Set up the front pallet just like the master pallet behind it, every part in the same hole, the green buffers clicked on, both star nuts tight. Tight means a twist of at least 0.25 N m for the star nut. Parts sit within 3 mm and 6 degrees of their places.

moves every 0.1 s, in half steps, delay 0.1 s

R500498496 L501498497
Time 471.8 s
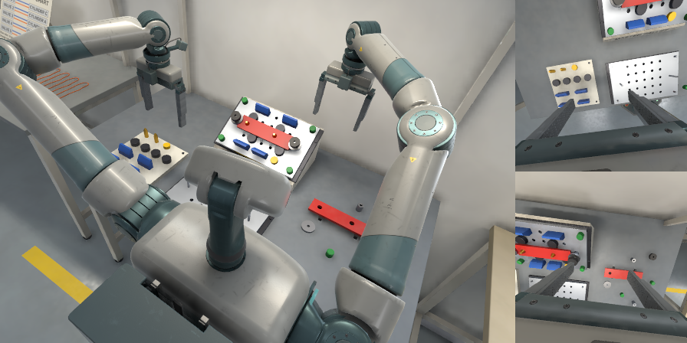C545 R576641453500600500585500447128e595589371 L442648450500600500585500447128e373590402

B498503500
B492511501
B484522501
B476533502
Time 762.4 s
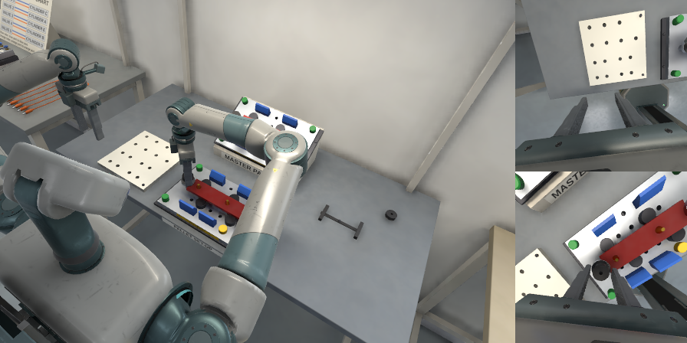C545 R459698432500600500537500407049e530623385 L379672451500600500586500449066e310640417

R501498497500360500500
R501498497500360500500
R501498497500384500500
R501500497500426500500
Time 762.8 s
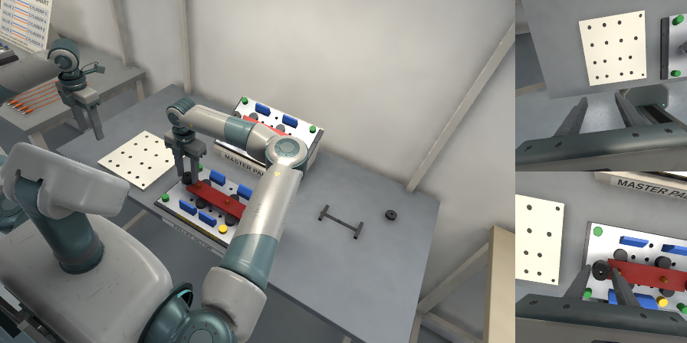C545 R459698432499600500592501460049e531627385 L379672451500600500586500449066e310640417

R501498497
hold
R500498496502498499460
R501498497502500499460
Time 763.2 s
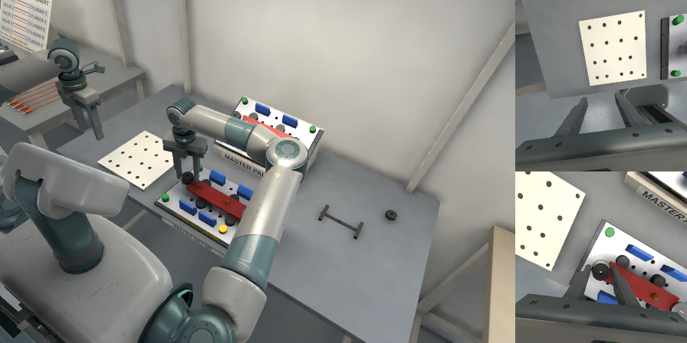C545 R459698432499600500598501482039e531628386 L379672451500600500586500449066e310640417

R501498497502500499461
R501498497500500500500
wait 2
R501498497500544500500
R501498497500586500500e495482498
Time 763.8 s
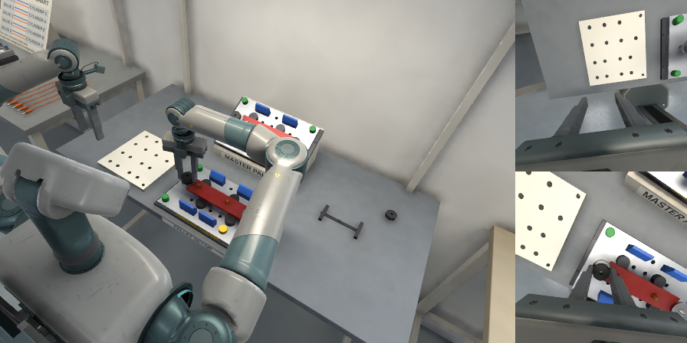C545 R459698432499600500598501478038e531628386 L379672451500600500586500449066e310640417

R501498497500620500500
R501498497500632500500
R501498497500636500500
R503498497498638501500
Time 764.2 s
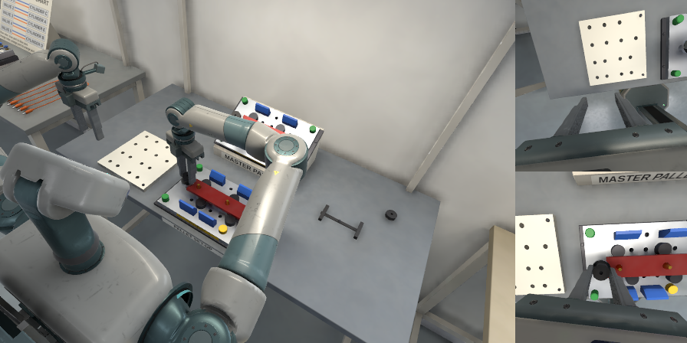C545 R459698432500600501561501420038e531624385 L379672451500600500586500449066e310640417

R503498497498638501500
R503498497498638501500
R503498497500638500500
R503498497500638500500e486470497
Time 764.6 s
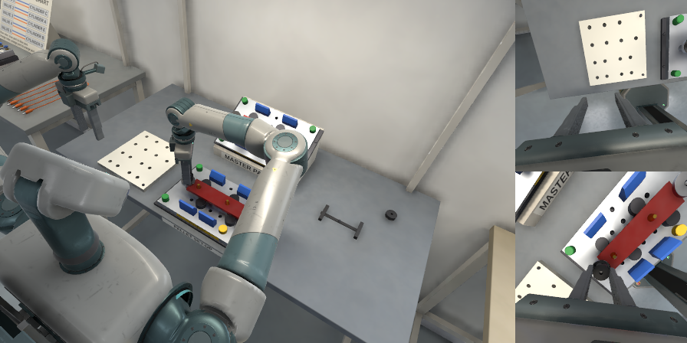C545 R459698432499600500488500401038e530621384 L379672451500600500586500449066e310640417

R503498497500638500500
R503498497498636501500
R503498497498636501500
R503498497498638501500
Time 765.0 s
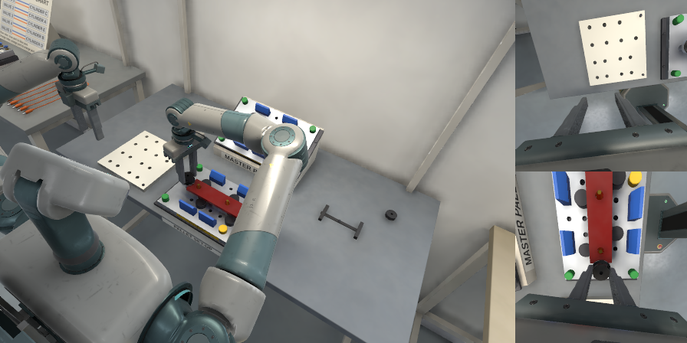C545 R459698432500600501428500430038e529617384 L379672451500600500586500449066e310640417

R503498497498638501500
R500498496498638501500e479466496
R500498496498638501500
R500498496498634501500
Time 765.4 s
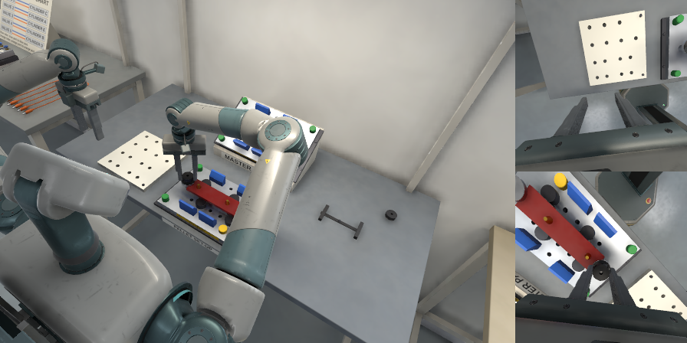C545 R459698432500600500400500510038e526610382 L379672451500600500586500449066e310639417

R501498497500614500500
R501498497500590500500
R503498497500566500500
R503498497500548500500
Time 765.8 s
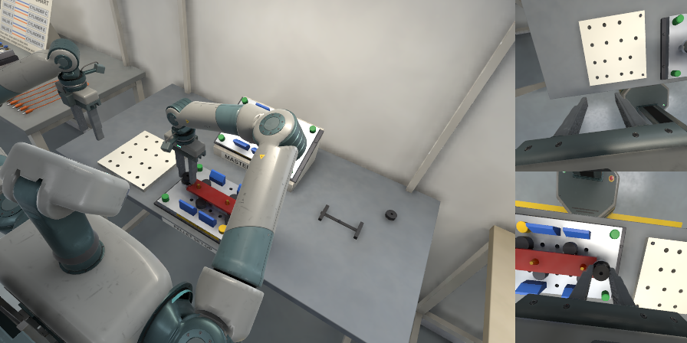C545 R459698432499600500420500560037e524605381 L379672451500600500586500449066e310639417

R503498497500532500500
hold
hold
hold
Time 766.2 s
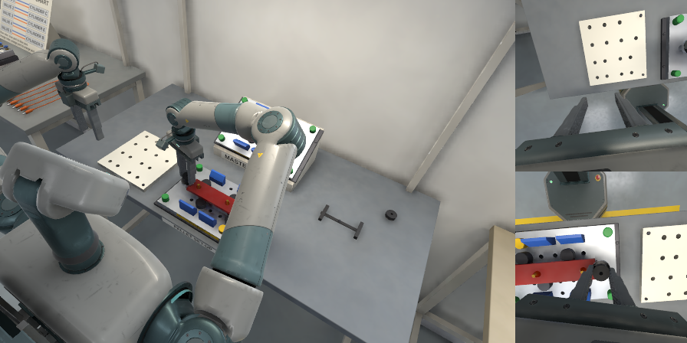C545 R459698432499600500428500570037e523604381 L379672451500600500586500449066e310639417

hold
R504498498500504500512
hold
hold
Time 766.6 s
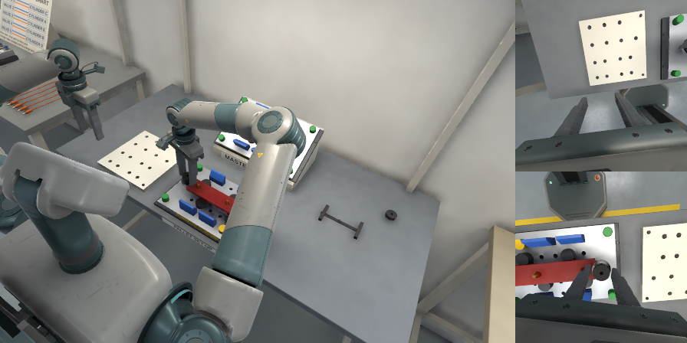C545 R460698432500600500429500570049e523604381 L380672451500600500586500449066e310639417

hold
R498498496
hold
hold
hold
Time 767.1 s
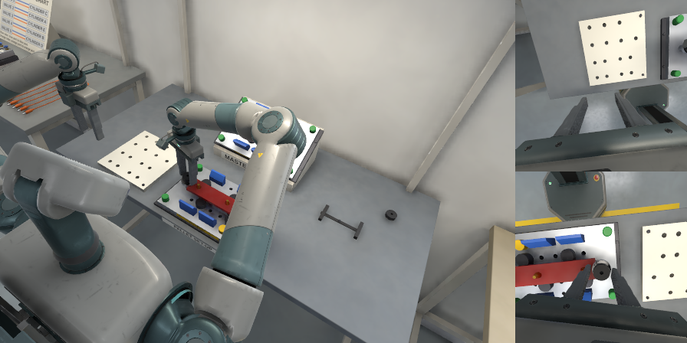C545 R460698432499600500429500571049e523604381 L379672451500600500586500449066e310639417

R501486497
R501472497
R501460497
R501456497
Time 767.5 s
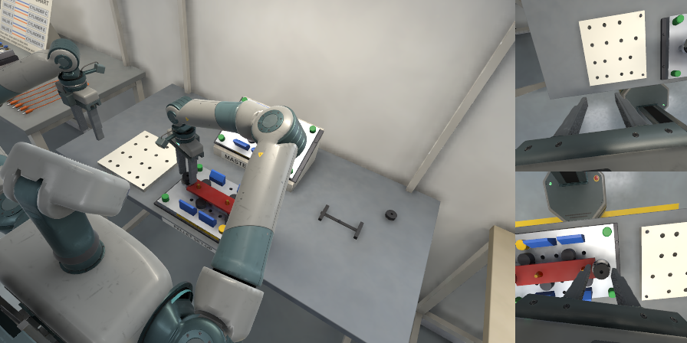C545 R459695432499600500429500571049e523603380 L379672451500600500586500449066e310639417

R501464497
R501472497
R501482497
hold
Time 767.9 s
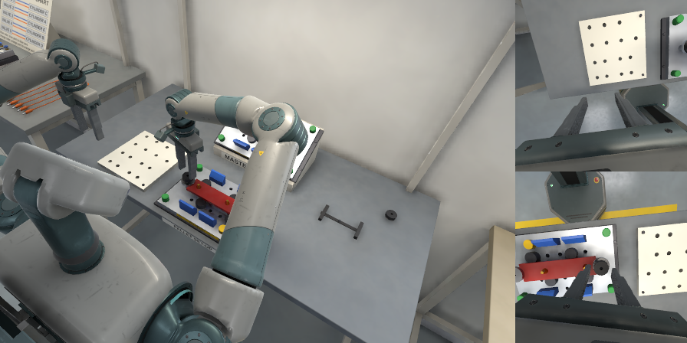C545 R459690432499600500429500571049e523600379 L379672451500600500586500449066e310639417

hold
hold
hold
B504498500
B514493500
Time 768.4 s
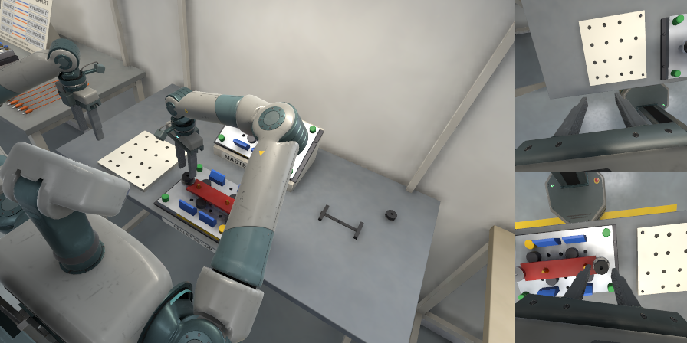C545 R460690432499600500429500571049e523600379 L379672451500600500586500449066e310639417

B527487500
R507502501500500500500 B539482500
B545479500
B543480500
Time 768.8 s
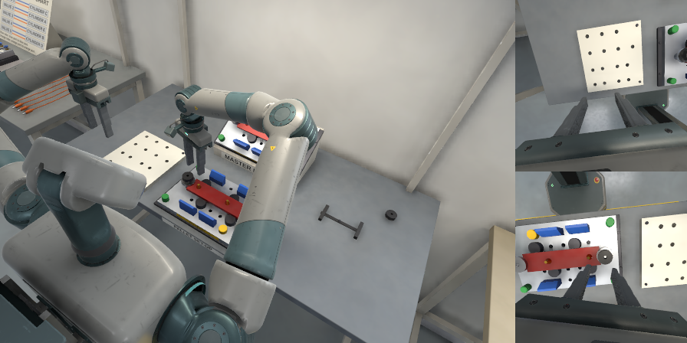C545 R471690440500600500429500571049e537600388 L391672458500600500586500449066e324639427

B535483500
B523489500
hold
hold
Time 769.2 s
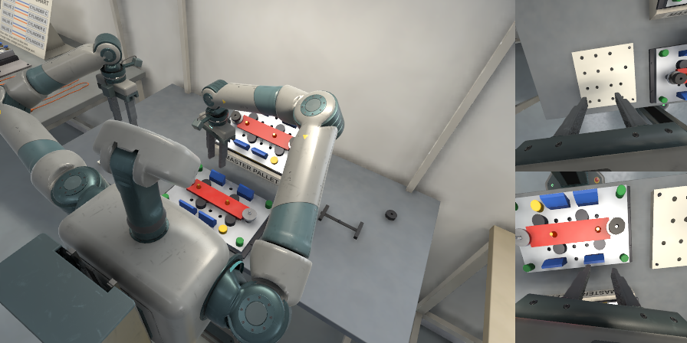C545 R483690448500600500429500571049e546600395 L403673467500600500586500449066e333640432

hold
hold
hold
hold
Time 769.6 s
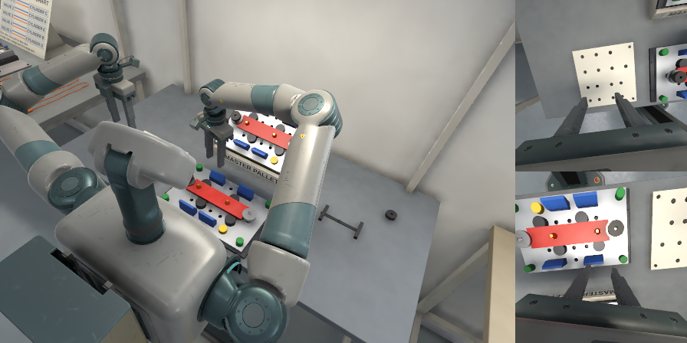C545 R482690447500600500429500571049e546600395 L402672466500600500586500449066e333639433

hold
hold
hold
R501498497
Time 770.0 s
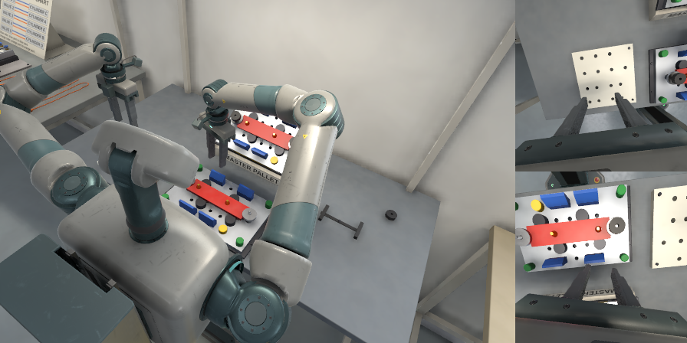C545 R483690448500600500429500571049e546600395 L403672466500600500586500449066e333639433

hold
hold
hold
R517492488500496500507
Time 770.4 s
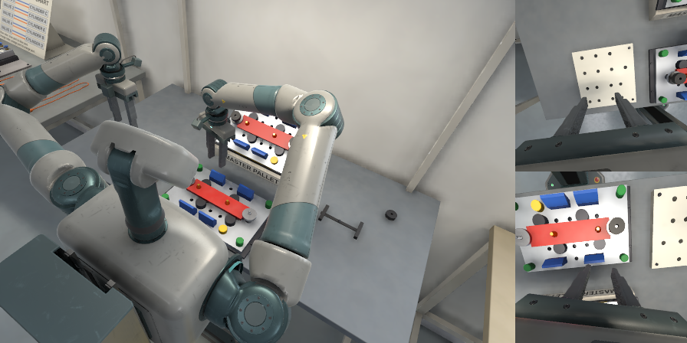C545 R483690448500600500429500571049e546600395 L403672466500600500586500449066e333639433

R536488482500490500500
R567486469500482500500
R593488457500474500500
R615492448500466500500
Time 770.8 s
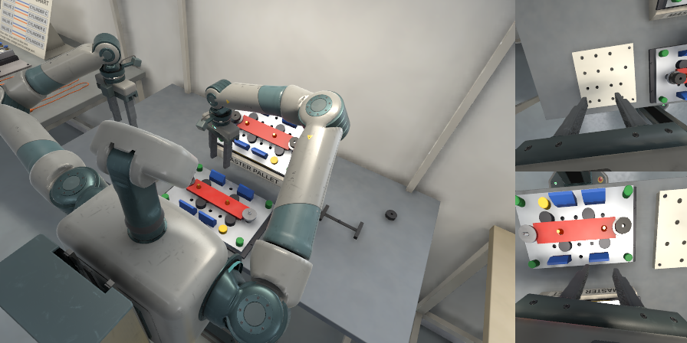C545 R489689445500600500425500566056e555599391 L402673466500600500586500449066e333639433

R626494443500458500500
R631496441500452500500
R631498441499446498500
R633498440499442498500
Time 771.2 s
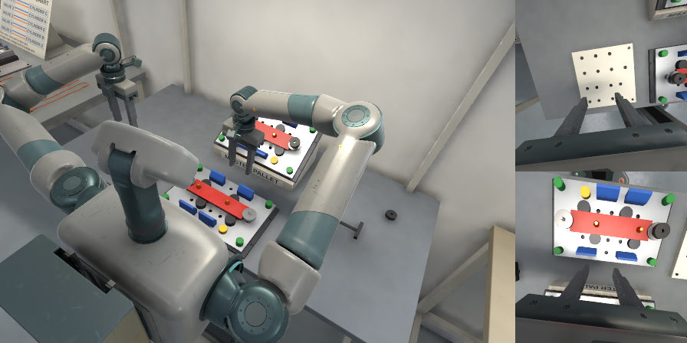C545 R509688436500600501412499547056e575600380 L403672466500600500586500449066e333640433

R633500440499440498500
R635498444499438498500e603526416
R635498445497436499500e595526413
R636498452497432499500
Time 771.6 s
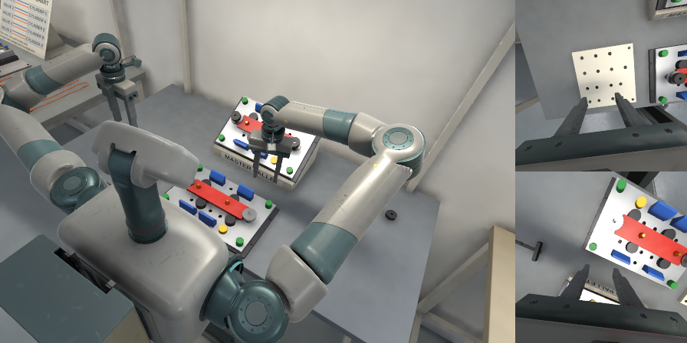C545 R531688427500600501401500514056e592604366 L403672466500600500586500449066e333640432

R638500455498430501500
R638500462500430500500
R641498467500428500500
R641498473501428497500e557536421
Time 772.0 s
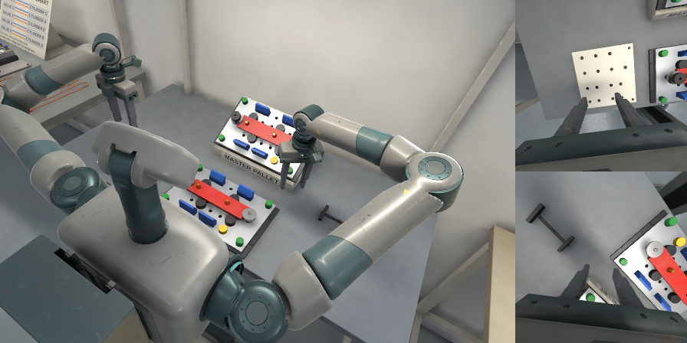C545 R553688421499600500403499476056e606610351 L402672466500600500586500449066e333640432

R643498477499428498500e549534426
R643498483499428498500e540534437
R644498490499430498500e533534446
R644500494499430498500e528532453
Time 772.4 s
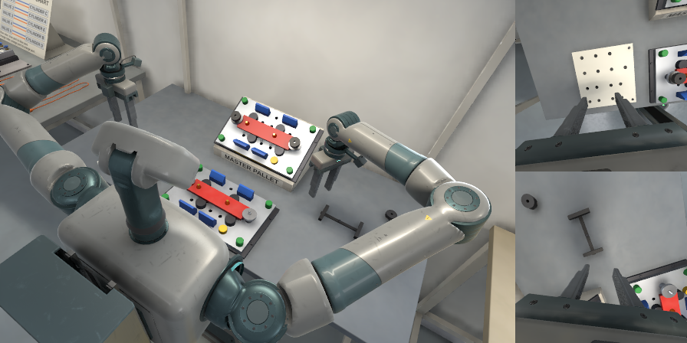C545 R573688418499600500418500443056e612615342 L402672466500600500586500449066e333640432

R644500496499432498500e521526463
R645500498501434497500
R645502498502438499500
R643506497502440499500
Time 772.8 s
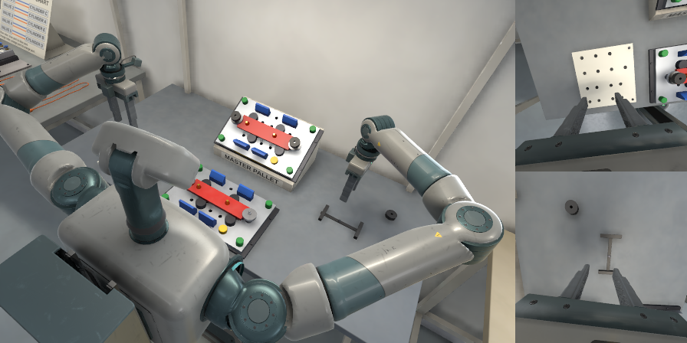C545 R597688417500600500445500416056e616619334 L403672466500600500586500449066e333640432

R643512499501444497500
R641522498501448497500
R634534498499454498500
R622548499499460498500
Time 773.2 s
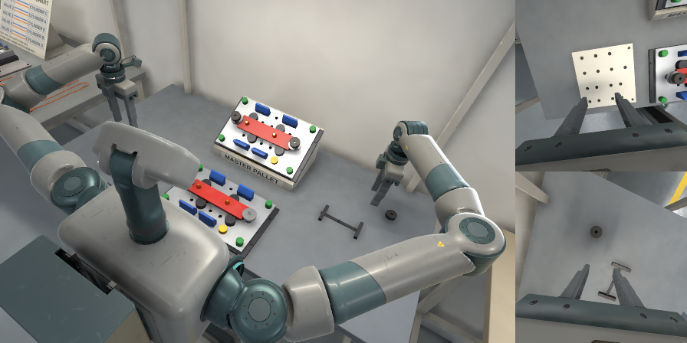C545 R620690417499600500474500403056e618624332 L403672466500600500586500449066e333640432

R604560498501468497500
R574568500501476497500
R548568499501484497500e499530513
R524558500
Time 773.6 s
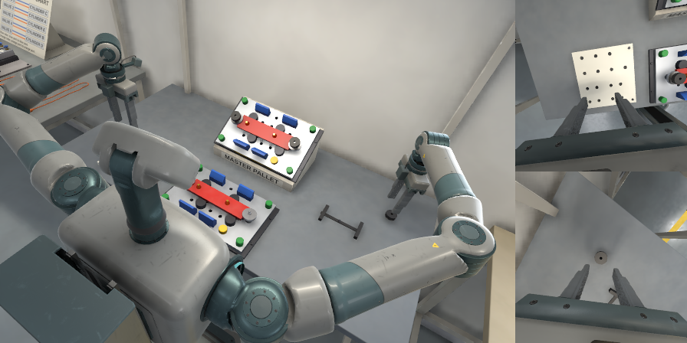C545 R638699417499600500494500400056e619631334 L403672466500600500586500449066e333640432

R511542500501496497500
R503524501
hold
R499502498
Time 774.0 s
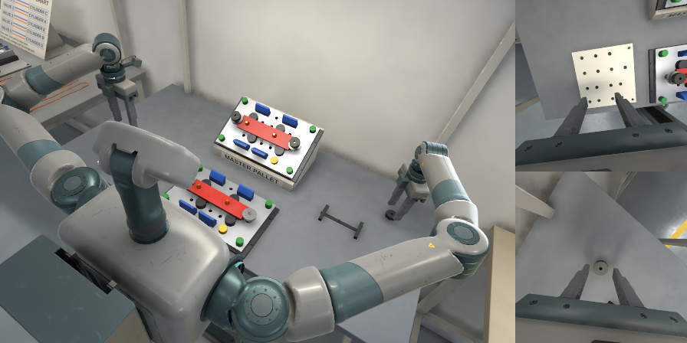C545 R641707418500600500498500400056e619634335 L403672466500600500586500449066e333640432

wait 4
R497498499
hold
hold
hold
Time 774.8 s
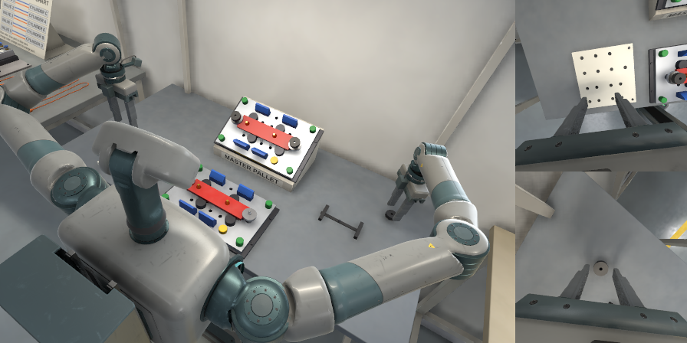C545 R641707418500600500498500400056e619634335 L403672466500600500586500449066e333640432

hold
R499508498
R501520497
R501530497500498500500
R501532497
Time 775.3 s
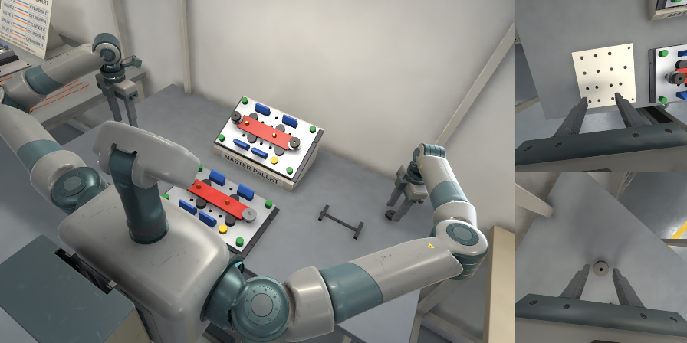C545 R641709418500600500498500400056e619635335 L403672466500600500586500449066e333640432

R499524498
R499514498
R499506498
hold
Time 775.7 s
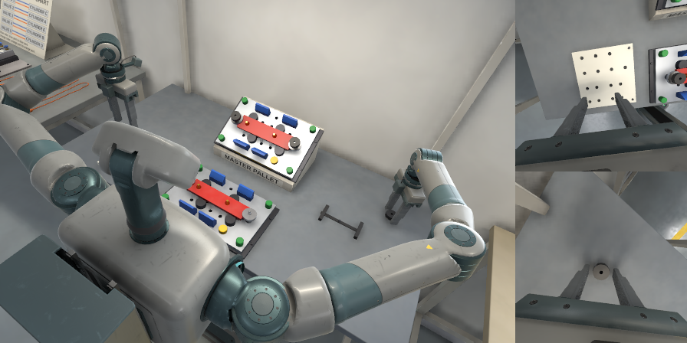C545 R641713418500600500499500400056e619637336 L403672466500600500586500449066e333640432

hold
R501500497500500500460
R501498497500500500460
R499498498500500500460
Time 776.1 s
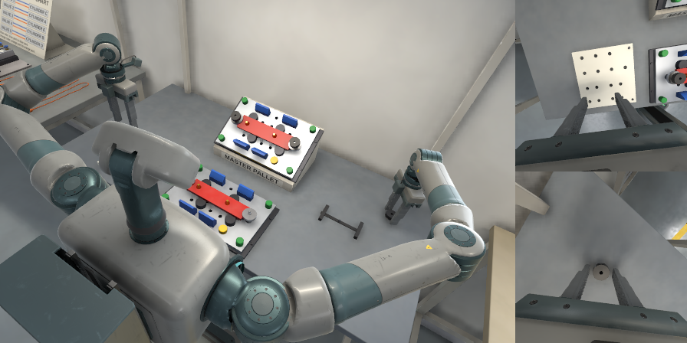C545 R641713418500600500499500400040e619637336 L403672466500600500586500449066e333640432

R499498498500500500490
R499498498500500500490
R499498498500500500490
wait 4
R497478497
R492454497500498500500
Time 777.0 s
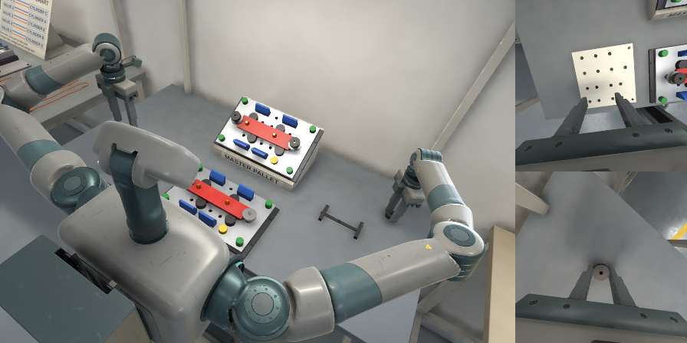C545 R641713418500600500499500400038e619637336 L403672466500600500586500449066e333640432

R476424495502492499500
R452404490500488500500
R422404486501480502500
R396414482501476502500
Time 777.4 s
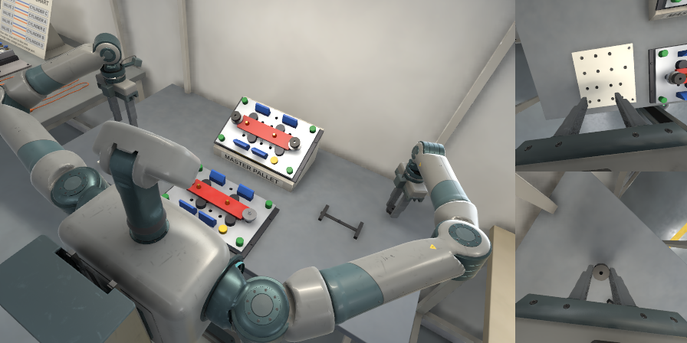C545 R636702417501600500503500400038e619631333 L403672466500600500586500449066e333640432

R378436479499470503500e499462478
R364452478498464501500
R359466476498460501500
R356476475498456501500
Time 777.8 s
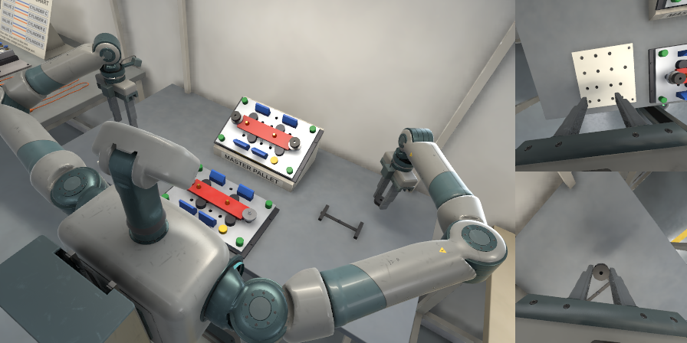C545 R620692415501600501518501402038e619626329 L403672466500600500586500449066e333640432

R354486474499454503500
R354492474499450503500
R352496475499450503500e490486526
R353498477499448503500e487484534
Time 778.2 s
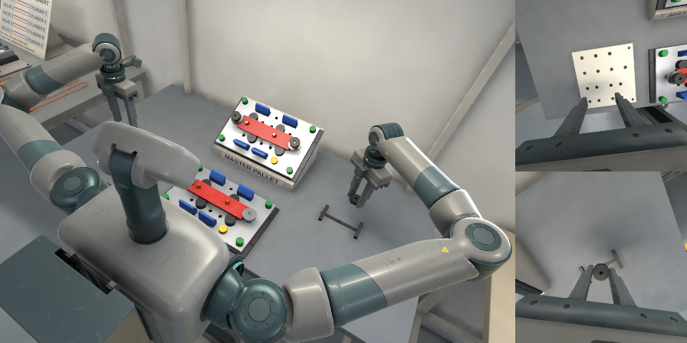C545 R596689411501600500542500409038e619623329 L403672466500600500586500449066e333640432

R353498477499448503500
R352500475499448503500
R352500475499448503500
R352500475499450503500
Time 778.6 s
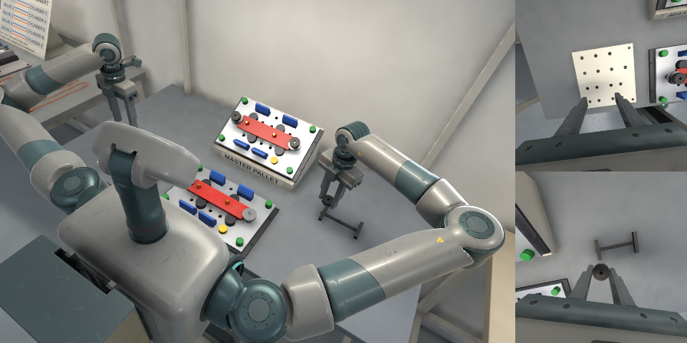C545 R573689408501600501566500425038e616621335 L402672466500600500586500449066e333640432

R354500476499452503500e462484578
R354500476499454503500e455480583
R354500476499456503500e447478589
R354500476499458503500e440480594
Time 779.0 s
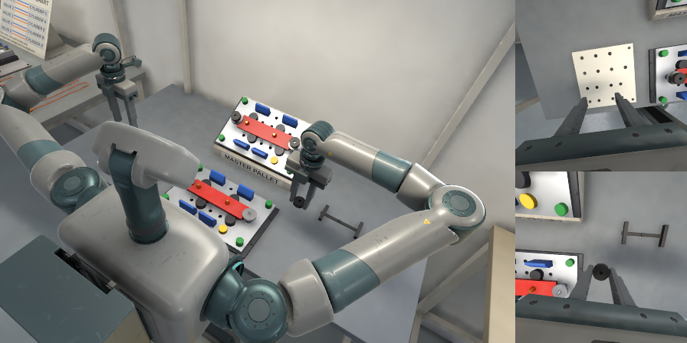C545 R546689404501600500586500448038e609617350 L402672466500600500586500449066e333640432

R361500476501464502500
R370502478501470502500
R391504480501476502500
R412508484498482501500
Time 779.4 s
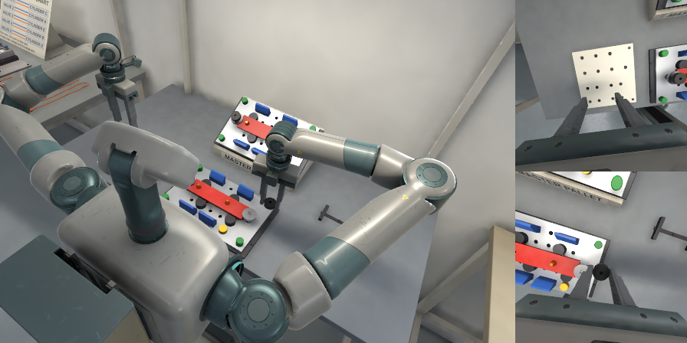C545 R524689401501600500594500466038e598614365 L402672466500600500586500449066e333640433

R440514487
R466518491501494502500
R485516496
hold
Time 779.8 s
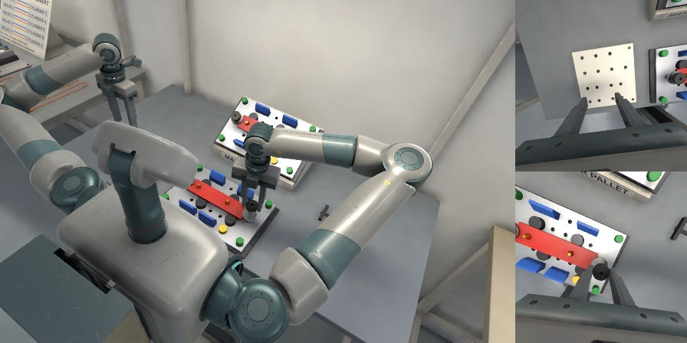C545 R514692400500600500596500472038e593615371 L402673466500600500586500449066e333640433

hold
R501498497500500500500
hold
hold
